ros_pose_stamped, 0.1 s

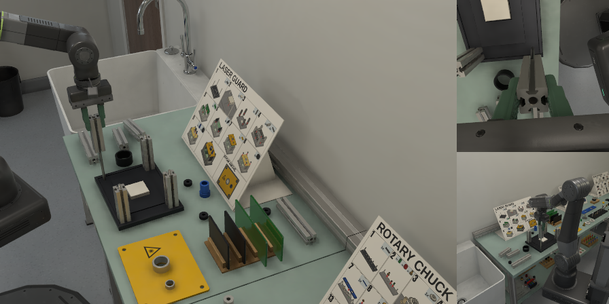R 320 -202 1092, 0 1 -100, -94 34 0, 30. Base. Camera -377 -1413 1923, 59 58 -57, 70 -72 -1
pose: {position: {x: 0.3204, y: -0.2024, z: 1.0922}, orientation: {x: -0.572, y: 0.820, z: 0.003, w: 0.001}}
gripper: {position: 0.0299}
base: {forward: 0.0000, left: 0.0000, turn_left: 0.000}

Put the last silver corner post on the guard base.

pose: {position: {x: 0.3203, y: -0.2025, z: 1.0908}, orientation: {x: -0.572, y: 0.820, z: 0.002, w: 0.001}}
gripper: {position: 0.0000}
base: {forward: 0.0000, left: 0.0001, turn_left: 0.000}
